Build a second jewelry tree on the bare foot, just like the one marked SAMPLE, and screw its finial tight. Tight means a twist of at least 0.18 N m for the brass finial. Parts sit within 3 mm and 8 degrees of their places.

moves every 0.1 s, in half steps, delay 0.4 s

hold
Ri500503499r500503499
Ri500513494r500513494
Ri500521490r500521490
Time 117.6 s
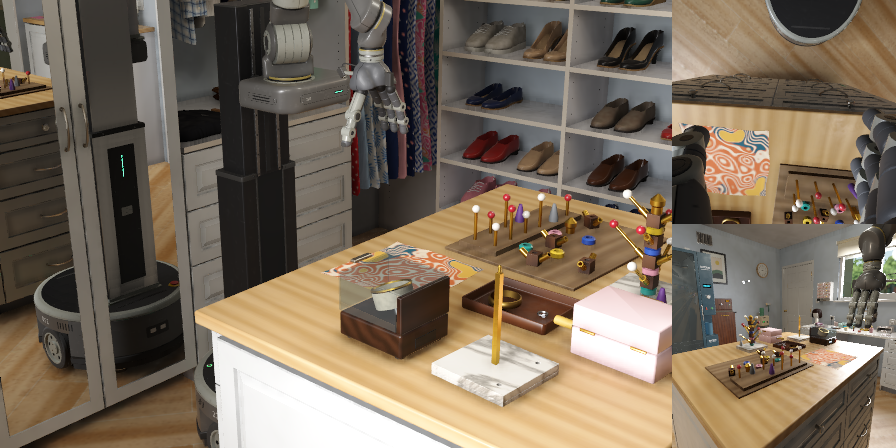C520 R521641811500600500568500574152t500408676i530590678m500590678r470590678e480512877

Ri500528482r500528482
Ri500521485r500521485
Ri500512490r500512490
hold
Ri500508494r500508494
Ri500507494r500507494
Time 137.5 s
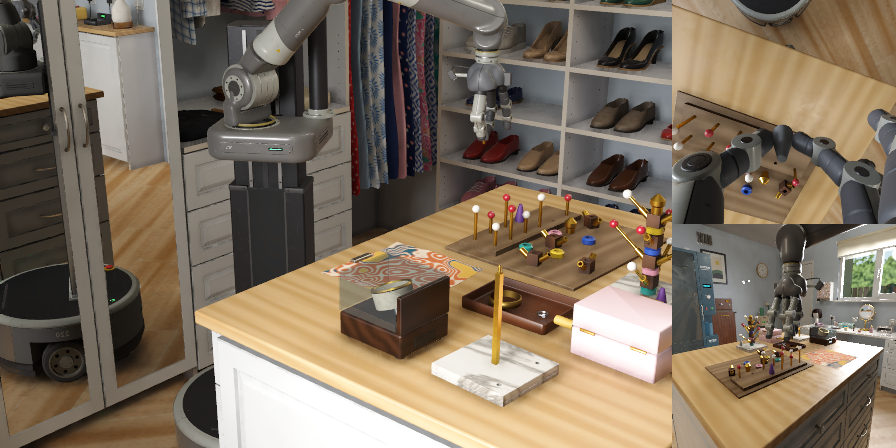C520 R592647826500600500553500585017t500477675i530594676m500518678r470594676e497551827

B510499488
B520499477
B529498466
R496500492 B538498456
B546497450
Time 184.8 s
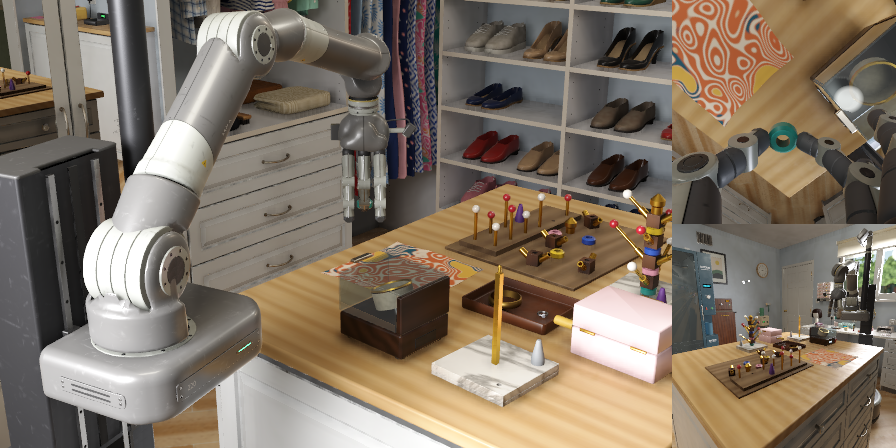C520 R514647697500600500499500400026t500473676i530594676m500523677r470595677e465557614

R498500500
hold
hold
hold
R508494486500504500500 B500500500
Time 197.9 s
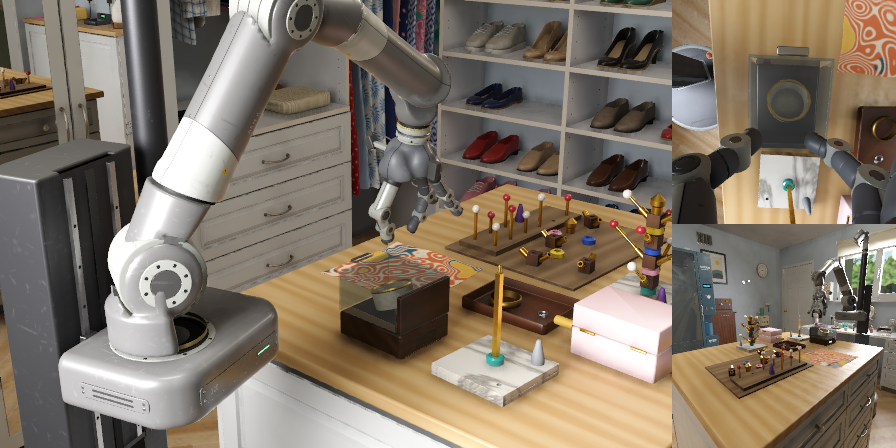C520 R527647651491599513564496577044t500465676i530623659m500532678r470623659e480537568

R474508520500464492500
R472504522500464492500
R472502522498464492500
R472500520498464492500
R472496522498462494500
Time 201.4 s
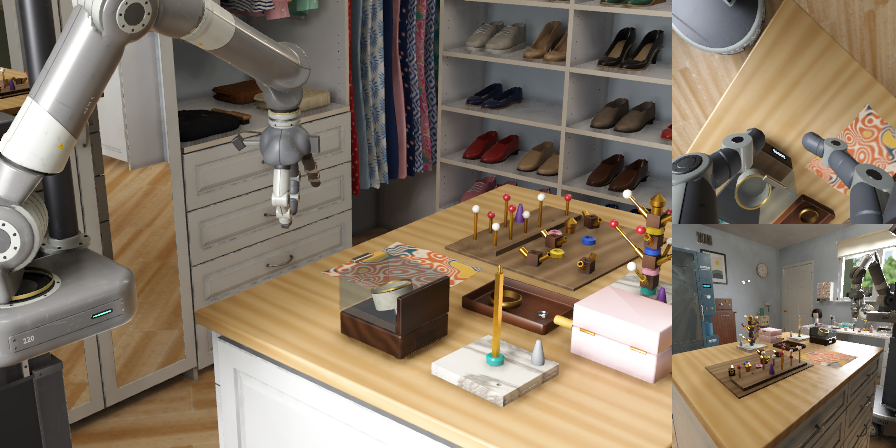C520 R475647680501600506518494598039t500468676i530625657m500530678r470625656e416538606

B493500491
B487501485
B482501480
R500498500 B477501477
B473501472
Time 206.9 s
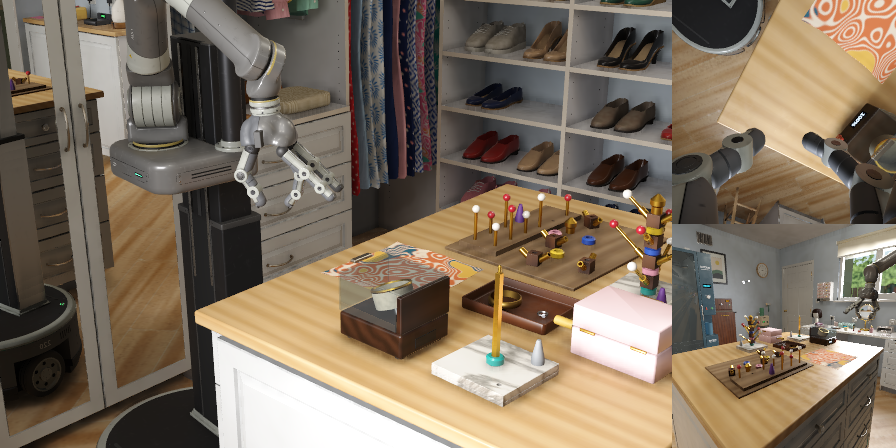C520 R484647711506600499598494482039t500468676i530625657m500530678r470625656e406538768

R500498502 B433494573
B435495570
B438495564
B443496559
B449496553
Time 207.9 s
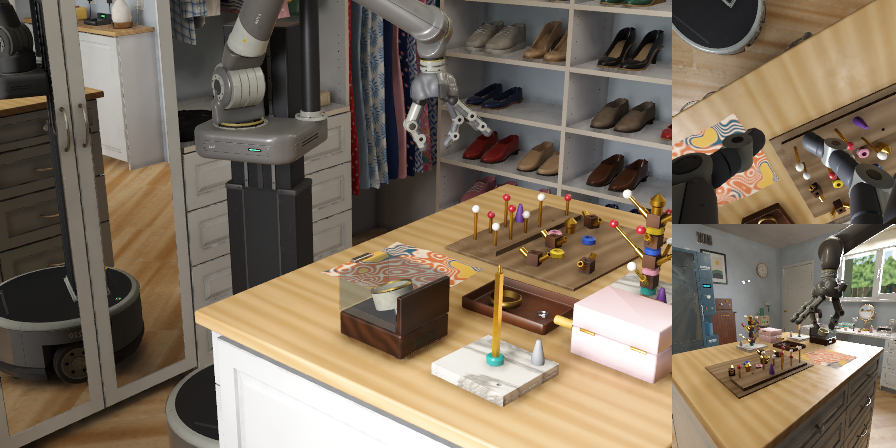C520 R564647813506600502595494529039t500468676i530625657m500530678r470625656e471538830

hold
hold
hold
R500498504
hold
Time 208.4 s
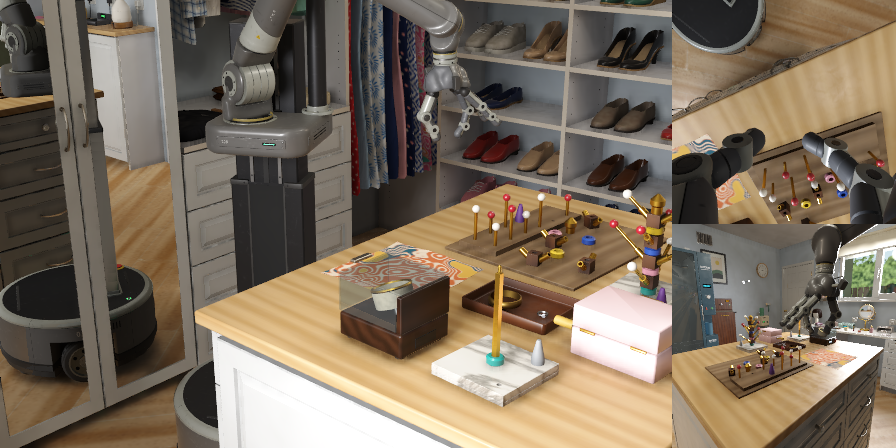C520 R570647826506600502594494534039t500468676i530625657m500530678r470625656e476538839

R498500498
hold
hold
hold
B500500500
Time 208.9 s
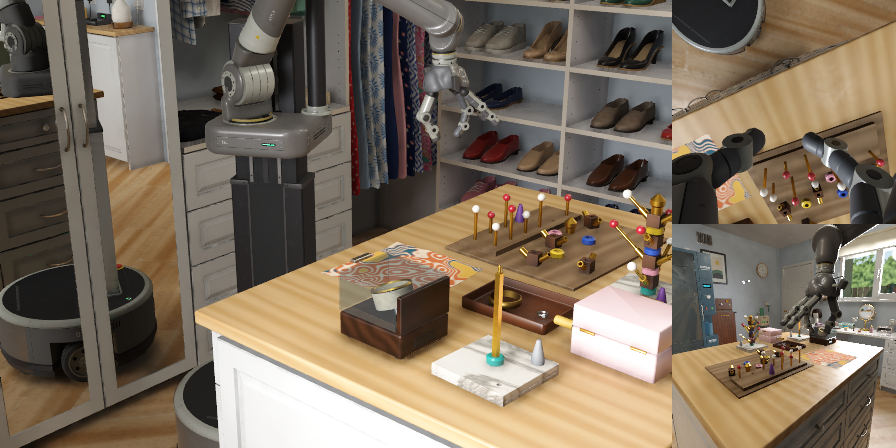C520 R570647827506600502594494535039t500468676i530625657m500530678r470625656e476538839

B504500506
B512500518
B521501534
R500500498 B529501549
B536502560
R500500502 B541503570
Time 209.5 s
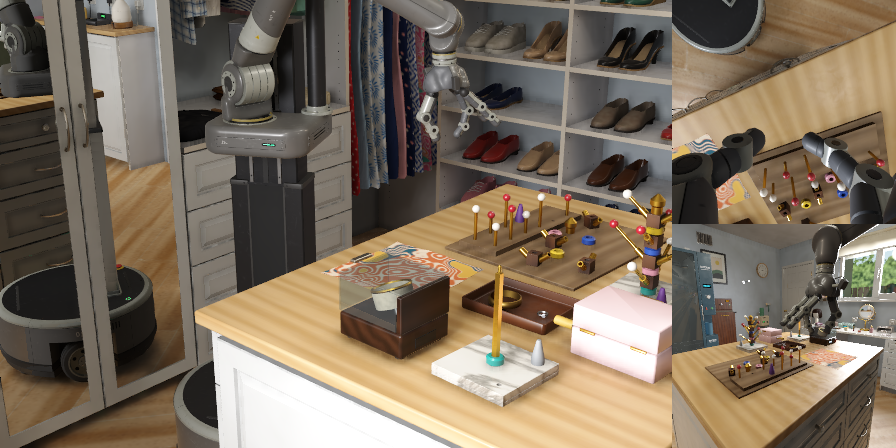C520 R570647827506600502593494535039t500468676i530625657m500530678r470625656e476538838

B545504576
B548504577
B549504576
B547504575
B544504570
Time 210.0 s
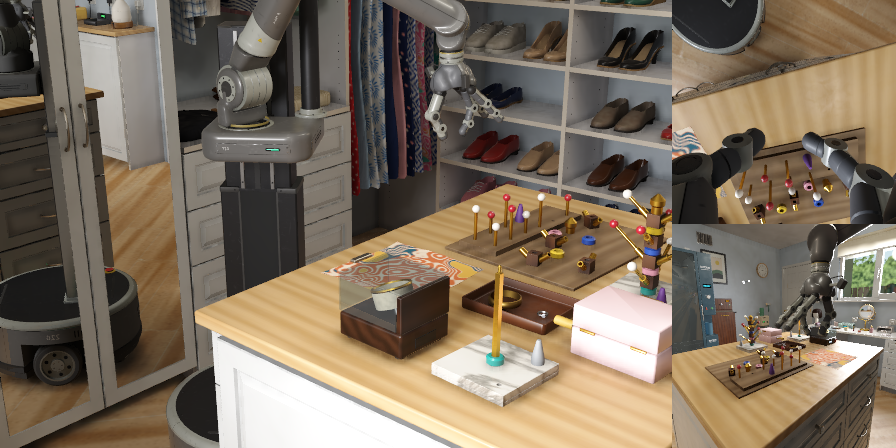C520 R576647835505600504585494553039t500468676i530625657m500530678r470625656e483538826

B539504561
B533503549
B526502536
B517502523
R500500500 B508502511
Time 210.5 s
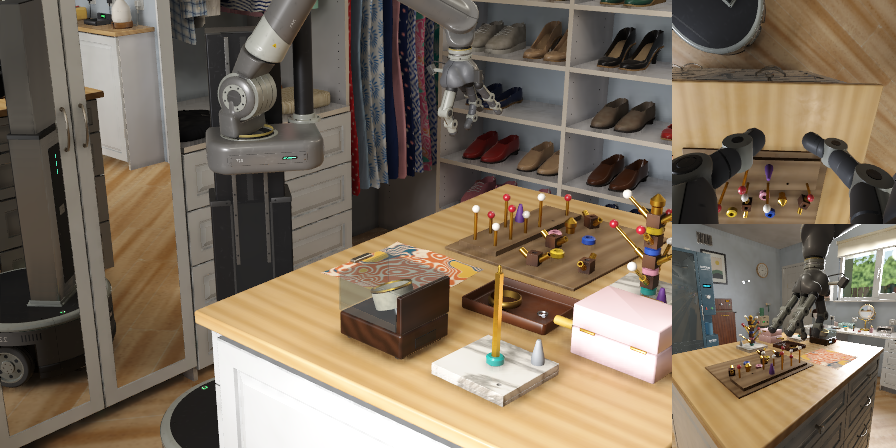C520 R582647849504600505565494576039t500468676i530625657m500530678r470625656e494538814

R500500500
hold
hold
hold
hold
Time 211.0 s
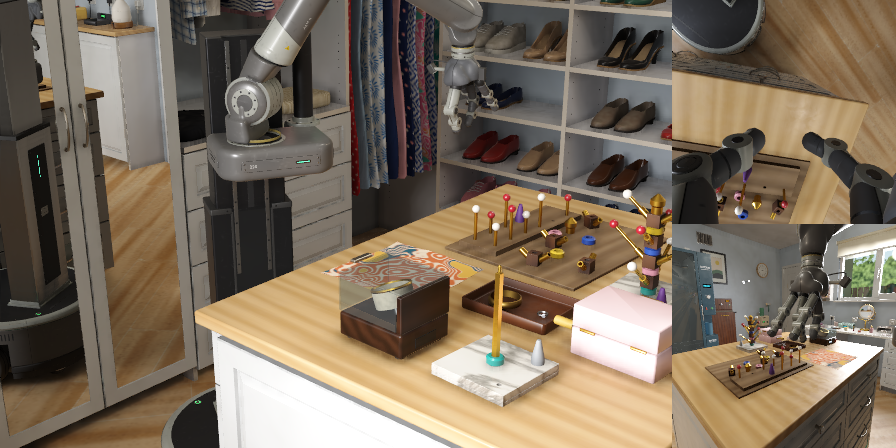C520 R583647852503600505559494581039t500468676i530625657m500530678r470625656e499538811

R506496486 B500500500
R514492470
R526496446502500498500
R538504428504500498500
R545514414504502498500
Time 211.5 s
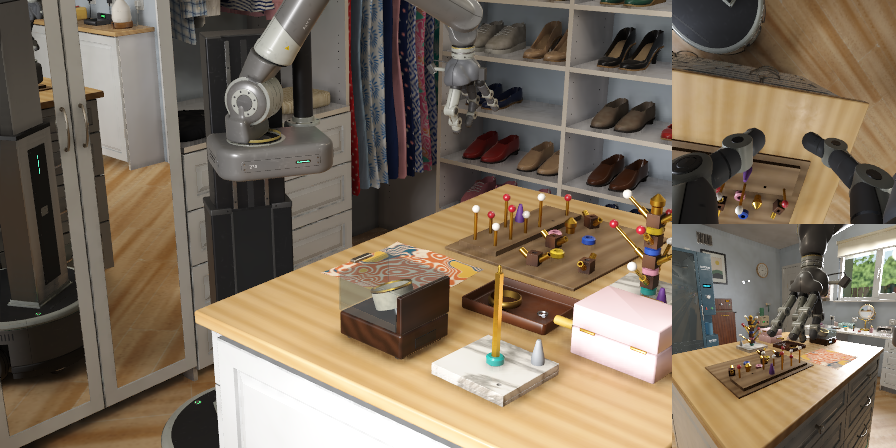C520 R584646850504600505559494580039t500468676i530625657m500530678r470625656e499538810

R547522406
R547526406502502496500
R547530408504500496500
R547534408504500496500
R547538410504502496500
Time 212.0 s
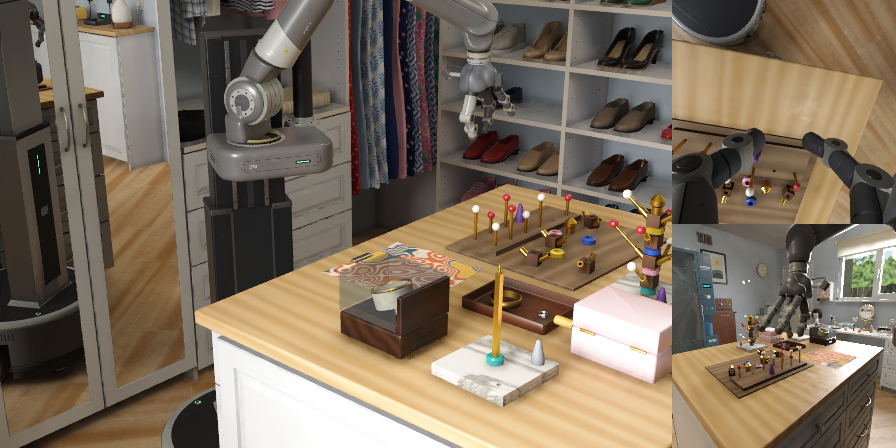C520 R594649831505600508560491580039t500468676i530625657m500530678r470625656e503543802

R545540412502502496500
R543542412502502496500
R543544414504502496500
R543548414504500494500
R543552416502500494500
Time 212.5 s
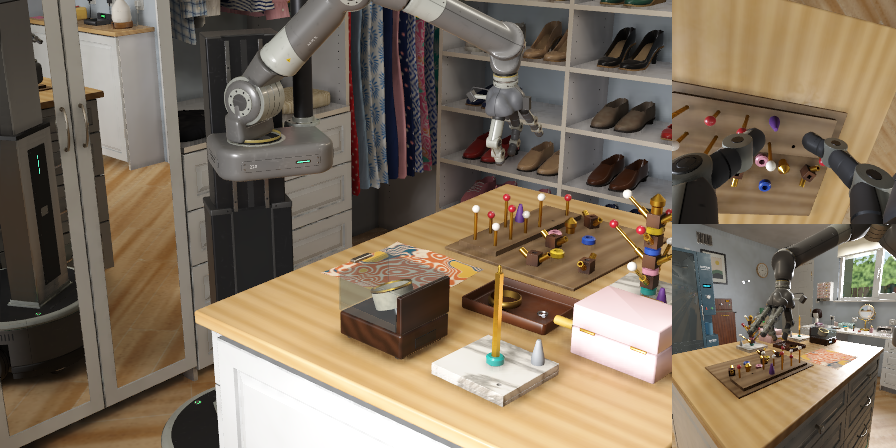C520 R609660804508599511560486579039t500468676i530625657m500530678r470625656e511553790

R543554418502502496500
R540556422502502496500
R538558424502502496500
R532554436502500496500
R524548452502500496500
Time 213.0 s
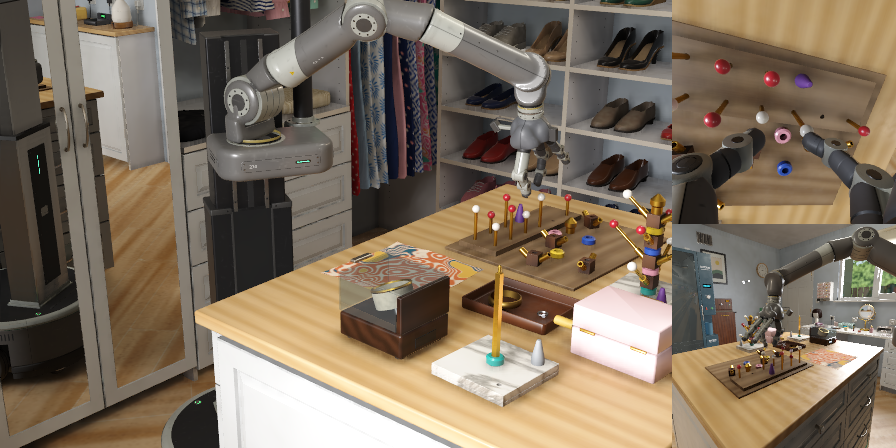C520 R620672783510598515560482578039t500468676i530625657m500530678r470625656e520570778

R514536474
R506524490
R500510498
hold
hold
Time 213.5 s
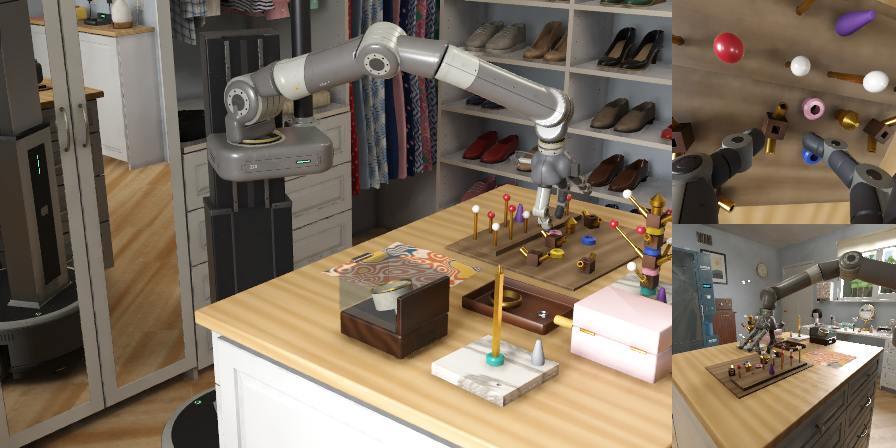C520 R628686767512598517560479577039t500468676i530625657m500530678r470625656e527588773

hold
R500510502
R502522502
R502530500498502500500
R500532500
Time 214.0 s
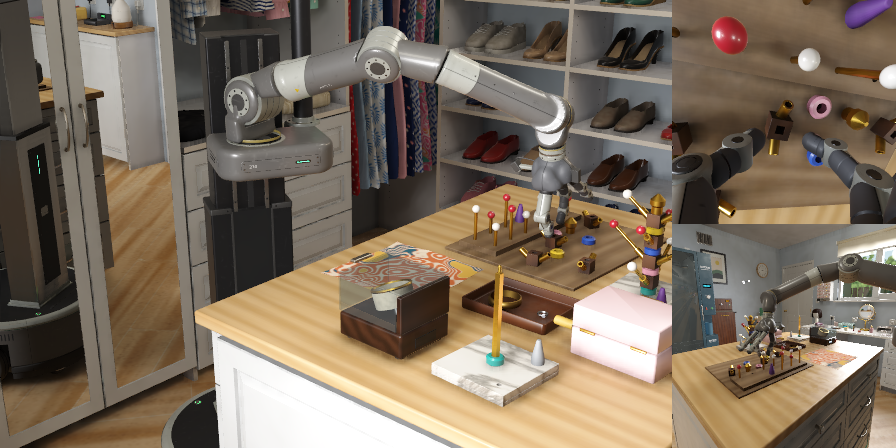C520 R628688767513598517560479577039t500468676i530625657m500530678r470625656e527588773

R498526502
R500518500
hold
hold
Rt500503500m500496500
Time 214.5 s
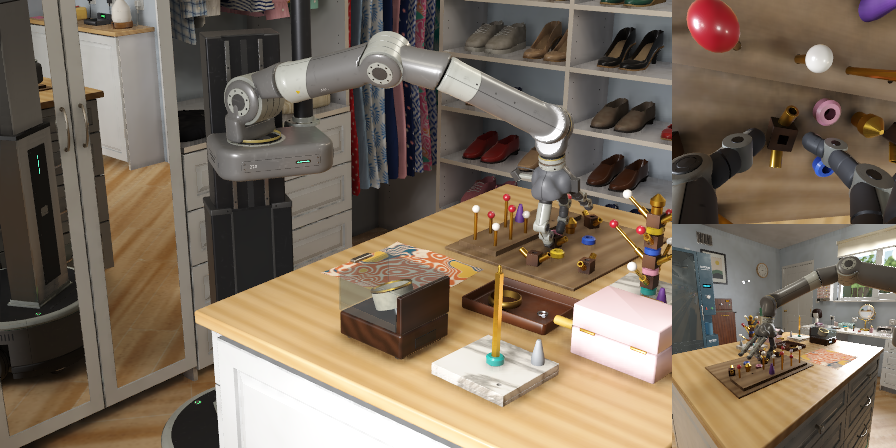C520 R628695767513598516561480577039t500468676i530625657m500530678r470625656e528591772

Rt500504500m500495500
hold
Rt500504500m500495500
Rt500504500m500495500
Rt500504500m500495500
Rt500499500m500499500
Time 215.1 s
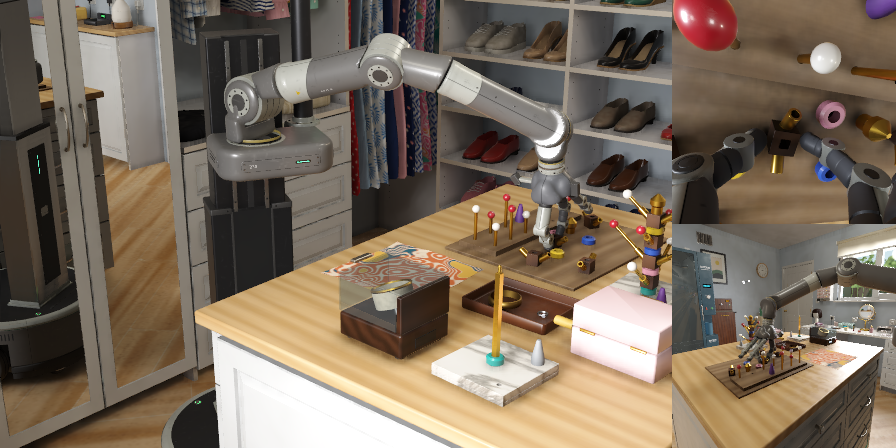C520 R628696767513598516561480577031t500471676i530625657m500526678r470625656e528592772

Rt500502499i500498502m500495498r500498502
Rt500505498i500494505m500491496r500494505
Rt500508498i500493506m500488496r500493506
Ri500492506m500490497r500493506
R498488500i500492506r500492506
R500474500i500492506r500492506
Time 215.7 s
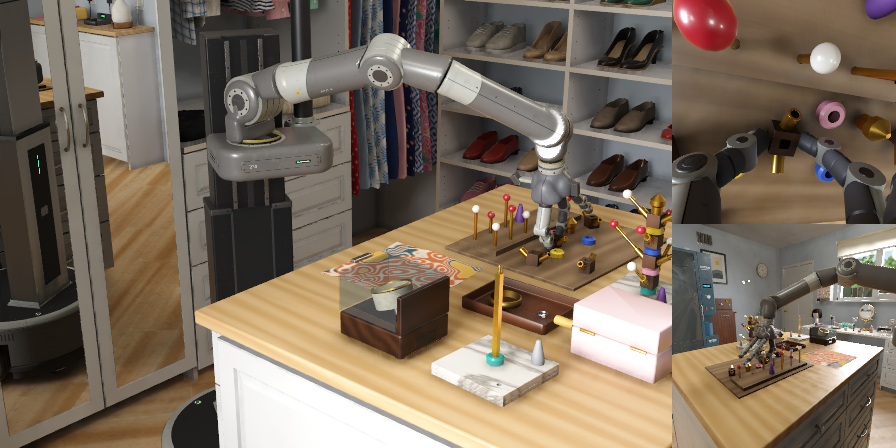C520 R628696767513598516561480577026t500473676i530623659m500522678r470624658e528592772

R500462500t500508498i500492505m500490497r500492506
R500460500i500492505r500492505
R498474500i500492505r500492505
Ri500492505
R500500500i500492505r500494503
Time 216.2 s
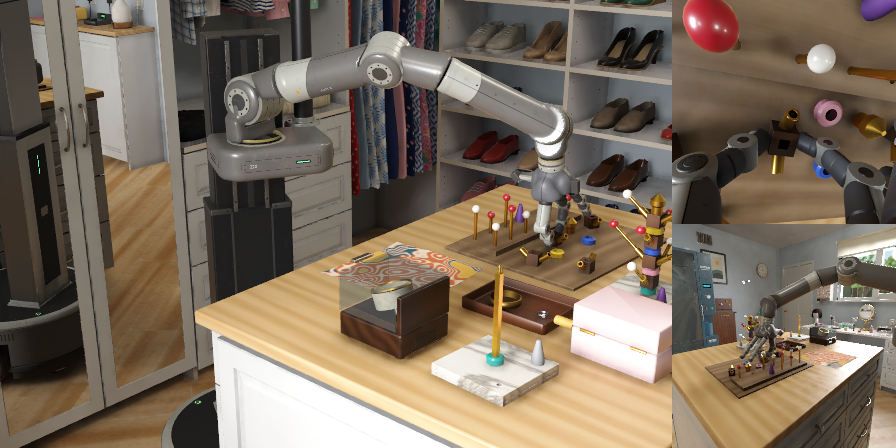C520 R628692767513598516561480577024t500474676i530612667m500521677r470613667e528589773

hold
R500496502r500495503
R498486508500504500500i500499500r500495502
R496472516500508500500
R494452534500514502500
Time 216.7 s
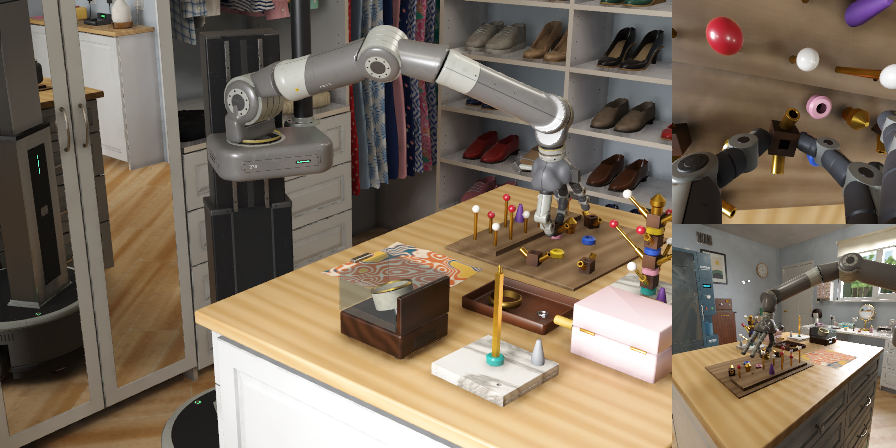C520 R628688767513598516561480577024t500474676i530600674m500522677r470603673e527588773

R492438550500520504500i500498501r500497501
R490432566500524504500
R488430574498526504500
R485432580498528504500
R485436582500530504500
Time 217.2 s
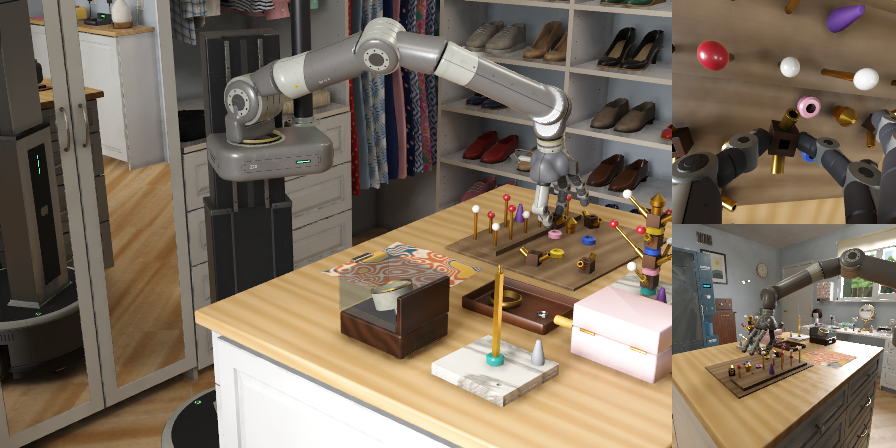C520 R627678774513598514569480570024t500474676i530598675m500522677r470596675e525579777

R485442586500530506500
R485446590500530506500
R485454594498532506500
R483458596498532506500
R483466598500532504500
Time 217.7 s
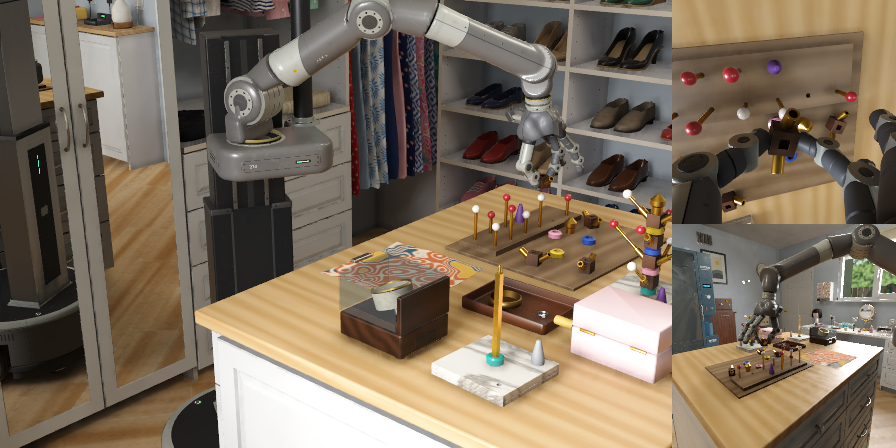C520 R624662794514599510585483551024t500474676i530596676m500522677r470595676e520562791

R483472598500532504500
R483478600498530506500
R483484602498530506500
R485492604500530504500
R483496604500530504500
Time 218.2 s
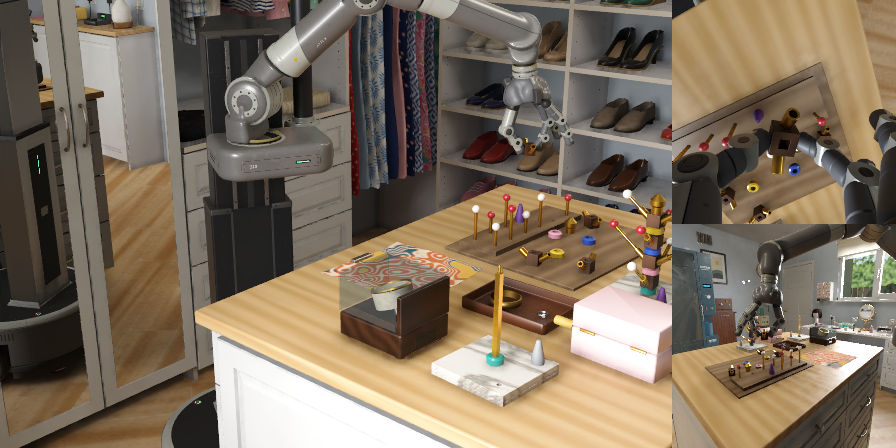C520 R619650823511599505597488519024t500474676i530596676m500522677r470595676e517553807

R483500604498528504500
R483502602498526504500
R485500592500522502500
R488494574500518502500
R490492550500514502500
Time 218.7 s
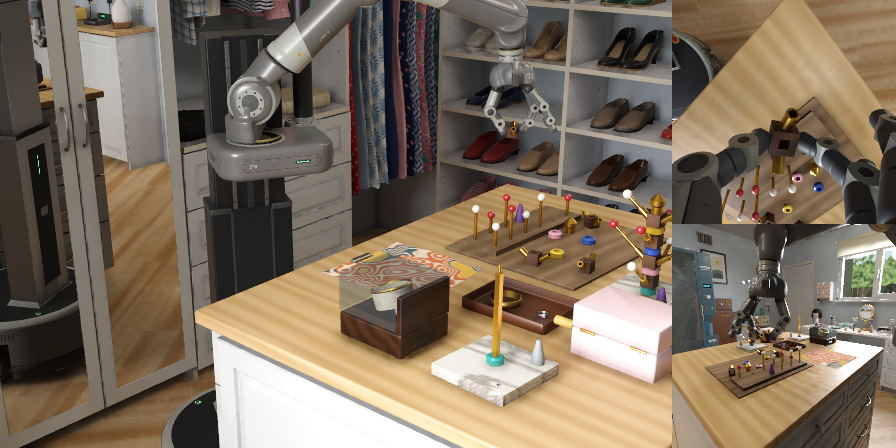C520 R614648849508600501599492493024t500474676i530596676m500522677r470595676e518553823

R494492532500508500500
R496496514
hold
hold
hold
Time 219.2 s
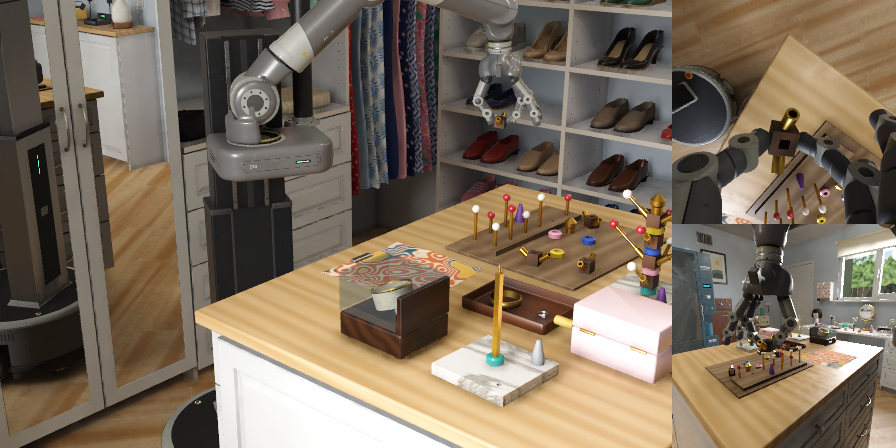C520 R611647869506600498596494474024t500474676i530596676m500522677r470595676e518555833

B498500497
R500498500 B493500487
B485500474
R500500498500502500500 B477501461
B470501450
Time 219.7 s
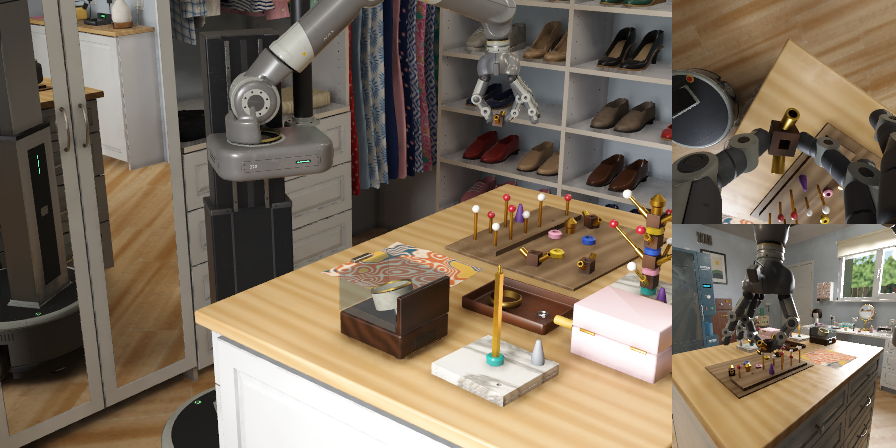C520 R611647870506600499596494474024t500474676i530596676m500522677r470595676e518554833

B465502442
R498498500 B461502434
B458503429
B457503427
B458503429
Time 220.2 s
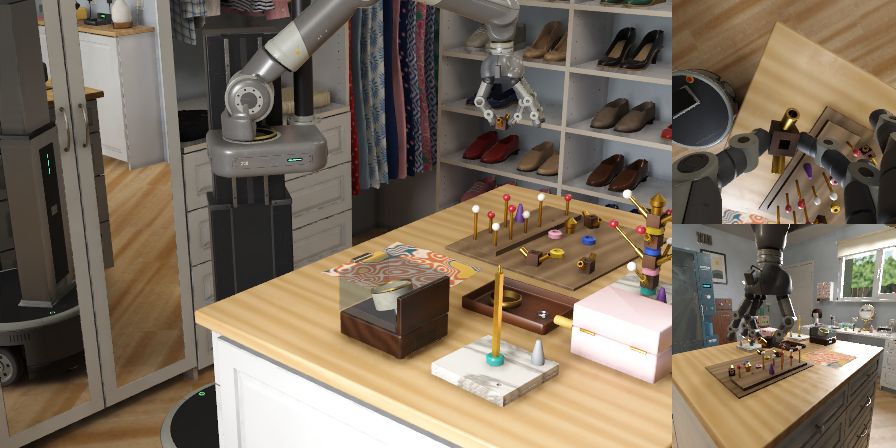C520 R612647858506600498592494461024t500474676i530596676m500522677r470595676e514555834

B460503432
B463502438
B468502448
B475501457
R500500500 B482501469
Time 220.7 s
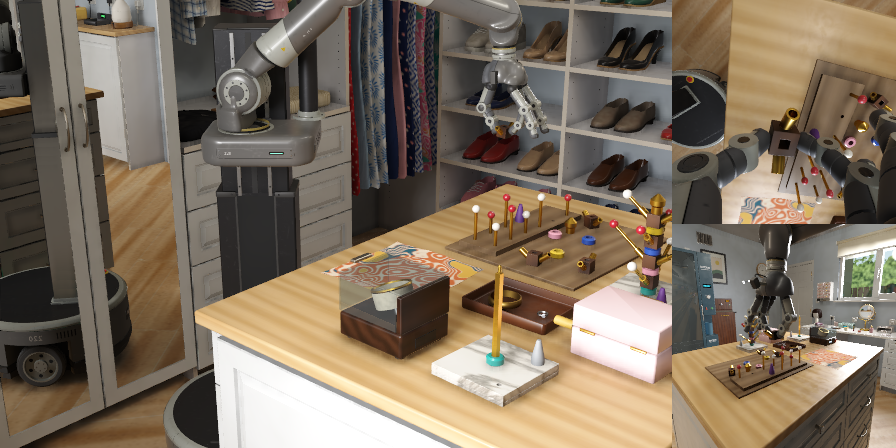C520 R608647834505600496578494437024t500474676i530596676m500522677r470595676e507554838

B490501482
B498500491
R500498502 B507500490
B517500480
R498500494 B528500468
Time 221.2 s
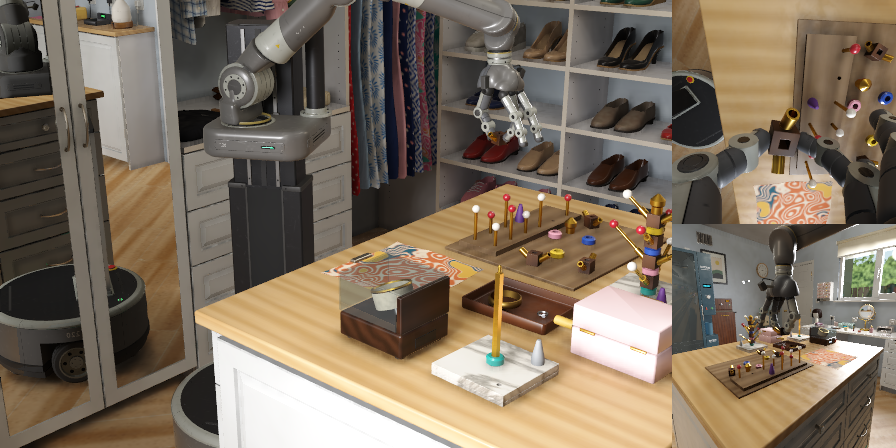C520 R602647821504600496566494425024t500474676i530596676m500522677r470595676e505554841

B537499456
R496500492 B545498446
B552497439
B557497434
R496498498 B562496429
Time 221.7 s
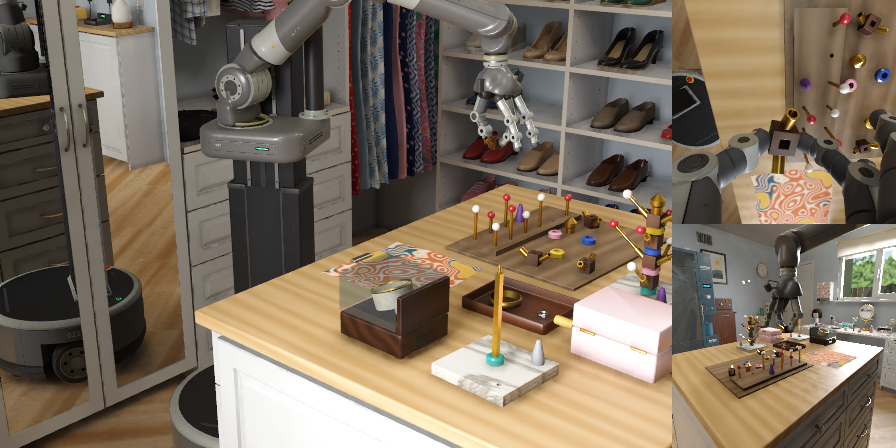C520 R593647797504600495559494420024t500474676i530596676m500522677r470595676e498555826

B566495425
B567495424
B567495426
B565495428
B562496431
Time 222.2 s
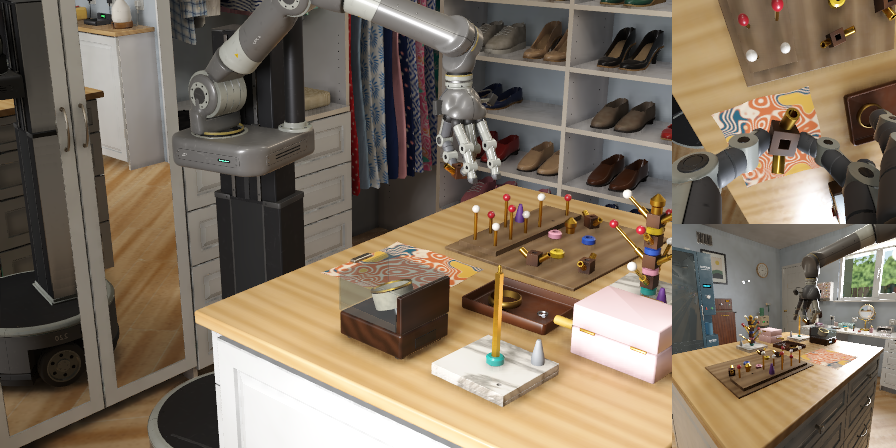C520 R553647732502600494537494407024t500474676i530596676m500522677r470595676e468554784

Rt500508497i500499500m500491498 B557496437
B551497443
B544497453
R504498504 B535498462
R504498504 B526498473
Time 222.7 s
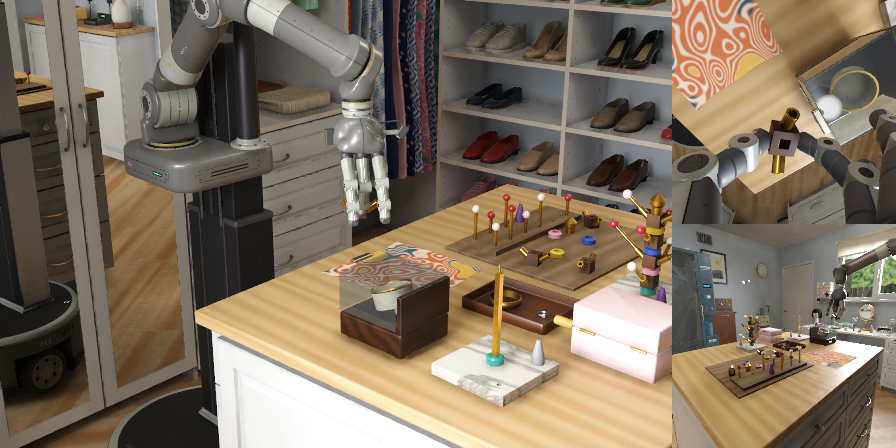C520 R499647680501600494512494401024t500474676i530596676m500522678r470595676e426554750

B516499483
R506498504i500499500m500489496 B507499494
B504499502
R504500502 B507499507
B512499513
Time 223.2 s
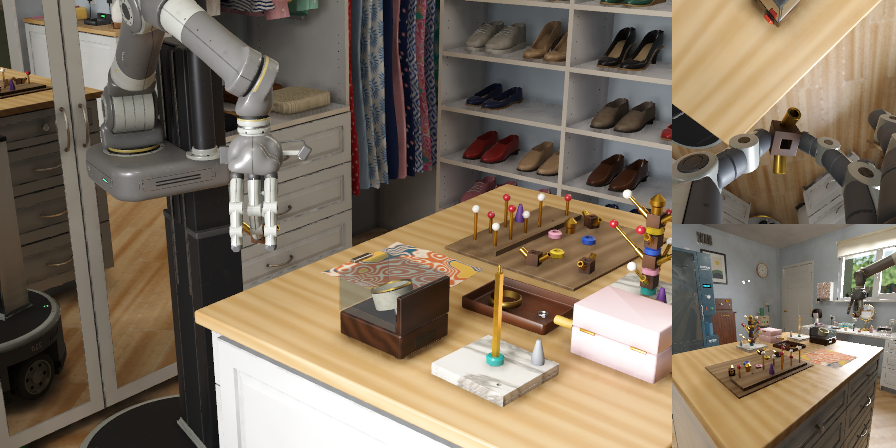C520 R459647656500600494497494400024t500475675i530595676m500523678r470595676e401554737

B517499521
R500498500 B523500528
R504498502 B528500534
R500500502 B532500539
B537501546
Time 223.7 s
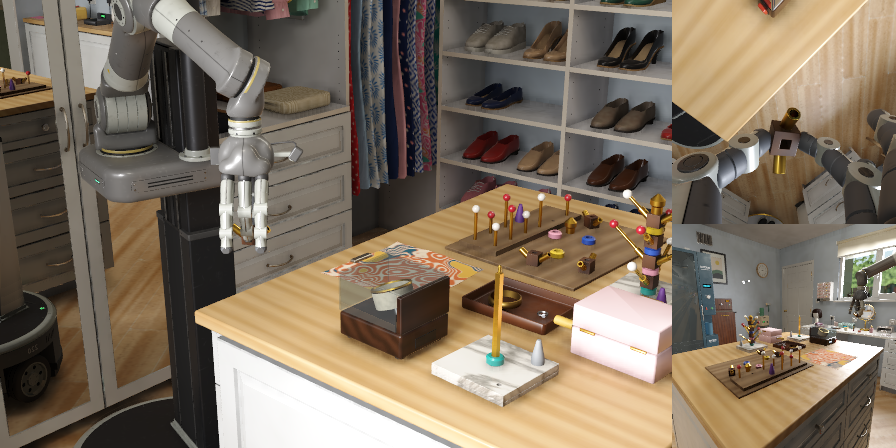C520 R459647655500600494500494400024t500475675i530594676m500522678r470595676e399555735

B542502552
B547502556
R500500500 B551503559
B554503563
R502500500500498500500 B557504566
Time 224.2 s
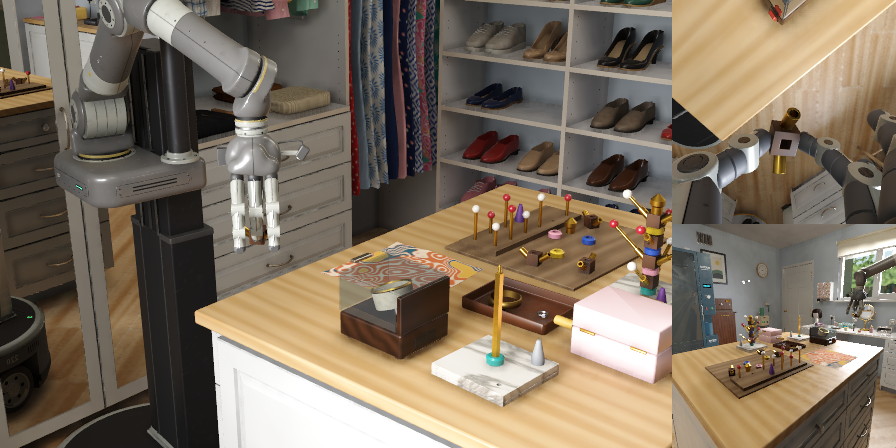C520 R465647657501600494514494401024t500475675i530594676m500522678r470595676e394554727

B561505570
B564505572
R498498500 B566505572
B568506574
B570506576
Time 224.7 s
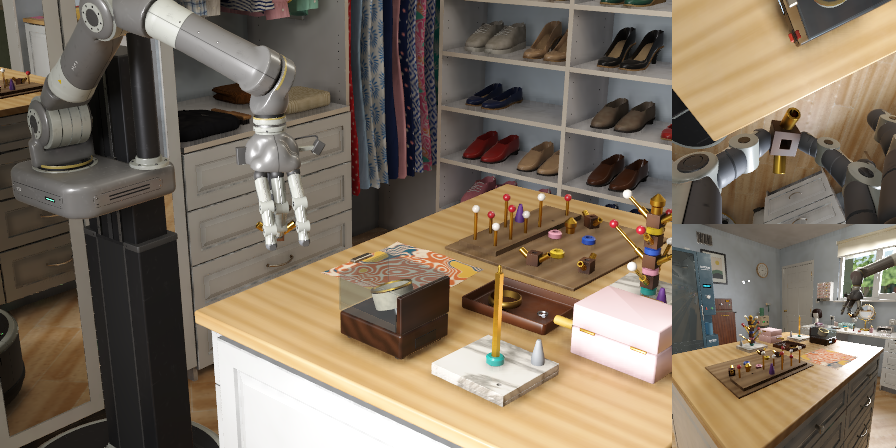C520 R473647661502600494535494407024t500475675i530594676m500522678r470595676e389555713

B571506576
B572506576
B573506577
B573506577
B573506578
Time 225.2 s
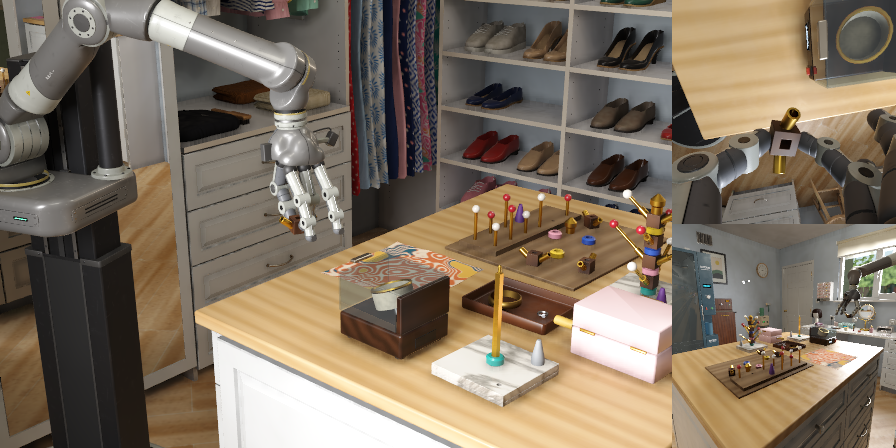C520 R482647670504600495560494420024t500475675i530594676m500522678r470595676e386554695

B573506577
B572506576
B570506574
B569506573
B567505570
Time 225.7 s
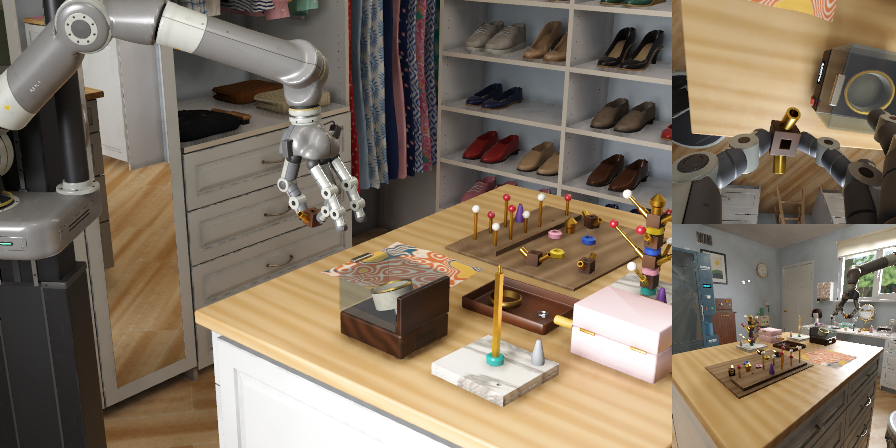C520 R489647681505600497583494445024t500475675i530594676m500522678r470595676e390554675

B565505568
B562505566
B559504562
B556504557
B552504554
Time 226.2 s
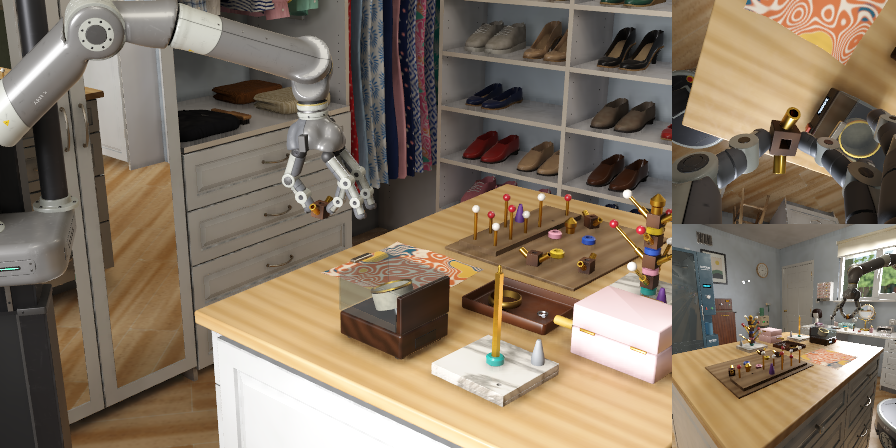C520 R492647690506600498595494468024t500475675i530594676m500522678r470595676e398554658

R500500500 B548503549
B544503543
B540502540
B535502534
B531502528
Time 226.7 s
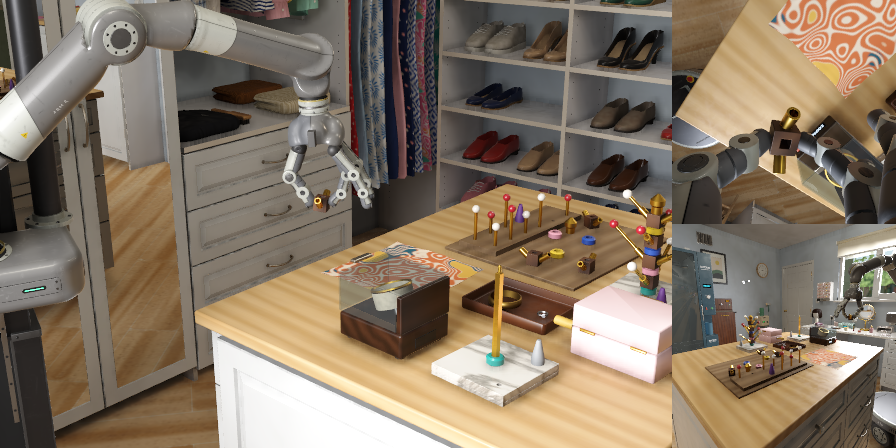C520 R491647701506600500599494492024t500475675i530594676m500522678r470595676e408554647

R500498500 B526501522
B521501516
R502500496500502500500 B515501512
R498500500 B510501508
B505501504
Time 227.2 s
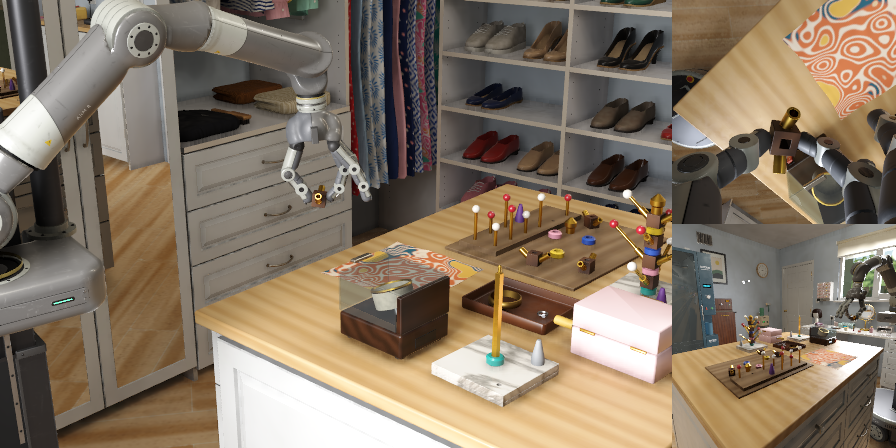C520 R490647707506600501600494508024t500475675i530594676m500522678r470595676e416555641

B504501504
B510501508
B519501513
B529501514
B539501516
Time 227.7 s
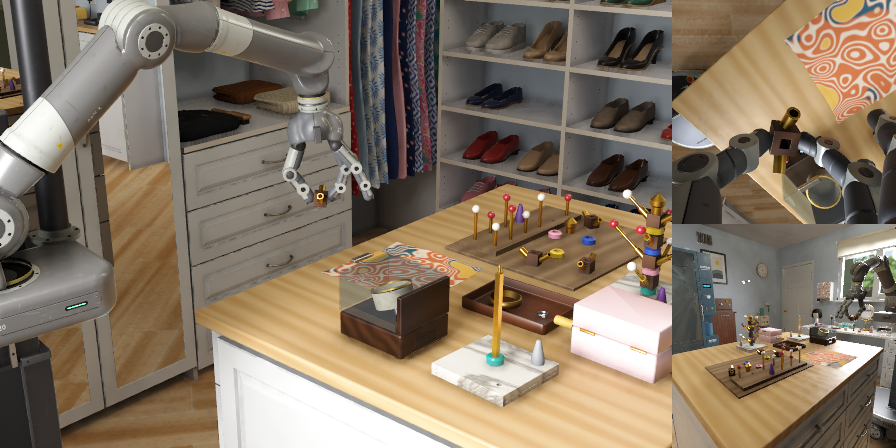C520 R491647707506600501599494511024t500475675i530594676m500522678r470595676e418555639

B547501520
R500500500 B554501524
B560501529
B563501532
B565501534
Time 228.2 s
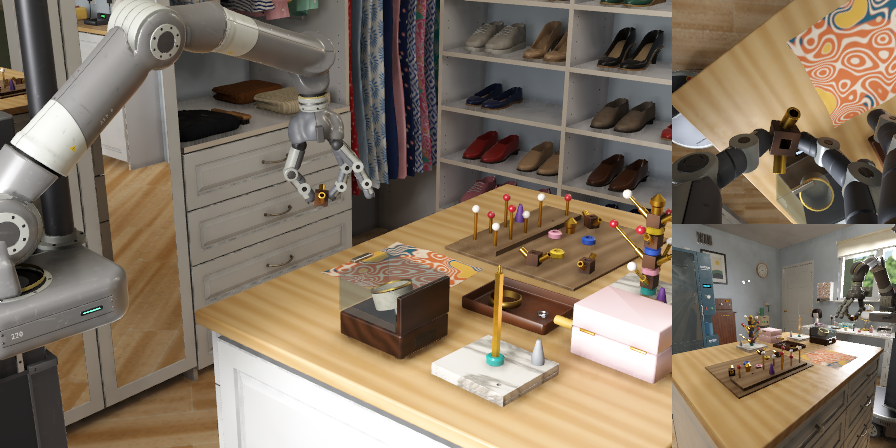C520 R493647707506600501598494519024t500475675i530594676m500522678r470595676e427555632

B566501536
B565501537
B562501536
B558500534
B551500531
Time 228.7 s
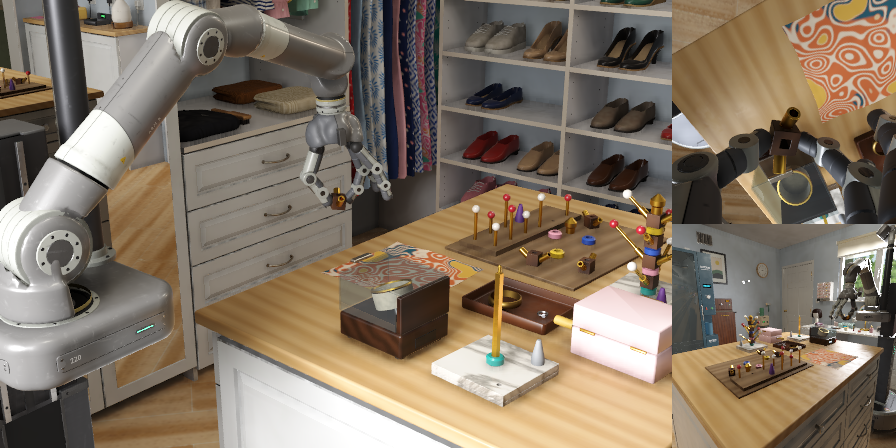C520 R503647700506600502594494533024t500475675i530594676m500522678r470595676e448555617

B544500529
B536500524
B527499518
R500498498 B517499511
hold
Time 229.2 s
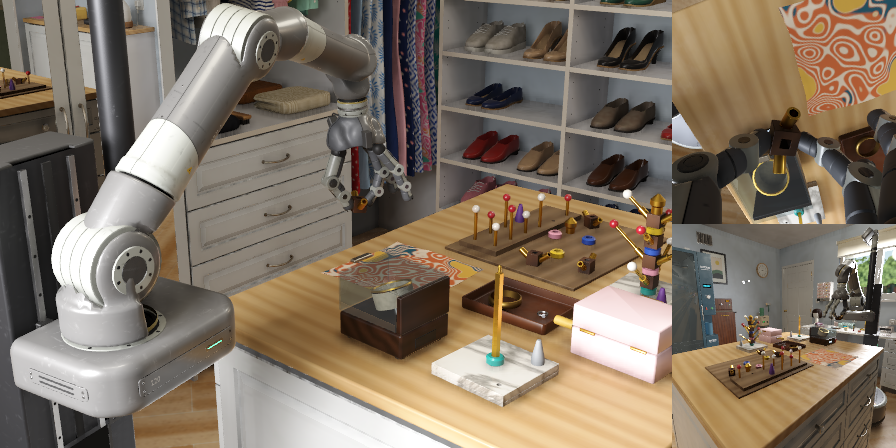C520 R512647696505600503590494544024t500475675i530594676m500522678r470595676e468555607

hold
Rt500506498m500489496
R500500500
hold
hold
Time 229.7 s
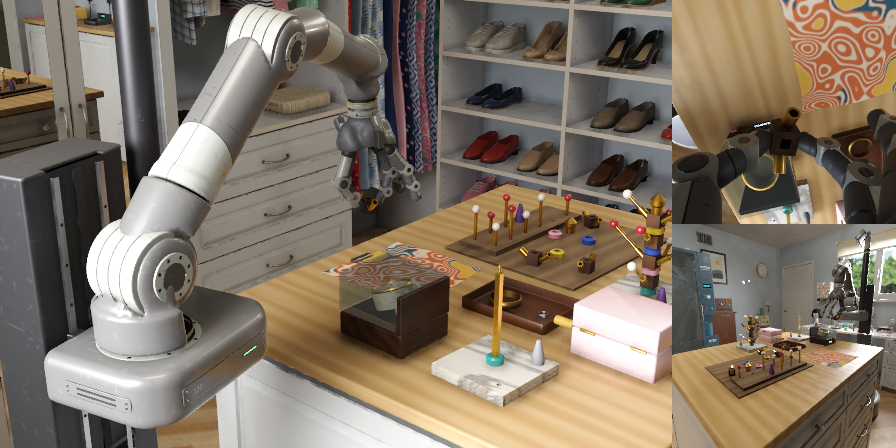C520 R514647695505600503588494548024t500475675i530594676m500522678r470595676e473554605

hold
R508494488500504500500 B500500500
R518488474500510498500
R532484452500518498500
R542486436500524498500
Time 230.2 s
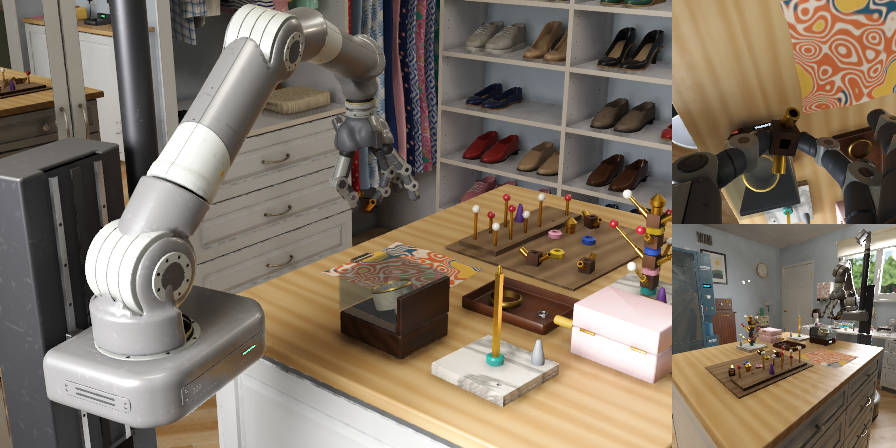C520 R514647696505600503588494548024t500474675i530594676m500522678r470595676e473555605

R552488424500530498500
R557492418500534498500
R557492416498536496500
R555492418498536496500
R554494422500534496500
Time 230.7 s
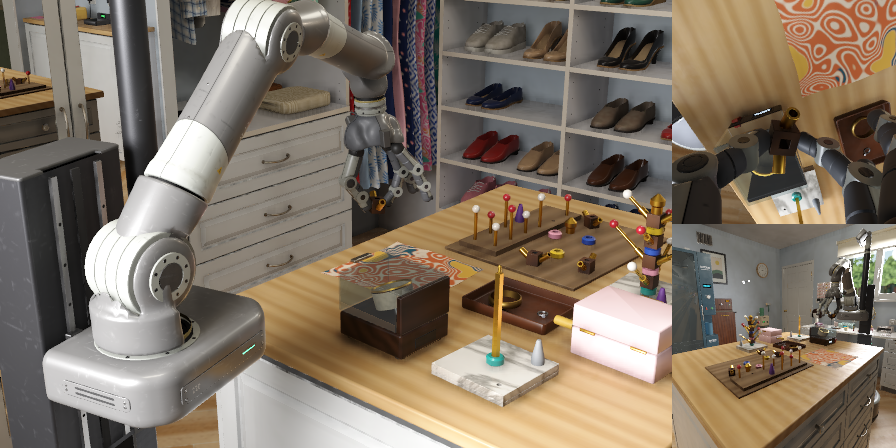C520 R522644684507600502594492534024t500474675i530594676m500522678r470595676e473548597

R554494422500534496500
R554494422498536496500
R552494422498536496500
R552496422498536496500
R555496420498536496500
